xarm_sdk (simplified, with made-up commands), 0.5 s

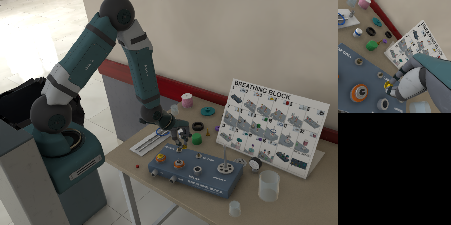R 471 -107 165, -1 -15 -99, 100 -7 0, 2, tips 15 34 124, 16 58 125, 7 44 68. Base. Camera -282 -839 996, 58 61 -54, 66 -74 -12
arm.set_servo_cartesian([471.3, -106.5, 165.4, -179.9, 8.8, 86.2])
arm.set_gripper_position(14)
arm.move_thumb(15.4, 34.3, 124.1)
arm.move_index(15.9, 57.5, 125.2)
arm.move_middle(6.8, 44.3, 67.5)
base.move(0.0, 0.0, 0.0)

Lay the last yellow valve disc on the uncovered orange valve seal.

arm.set_servo_cartesian([453.3, -82.1, 116.5, -180.1, 9.0, 88.8])
arm.set_gripper_position(0)
arm.move_thumb(15.5, 37.3, 123.3)
arm.move_index(16.0, 54.6, 124.2)
arm.move_middle(6.8, 43.6, 66.8)
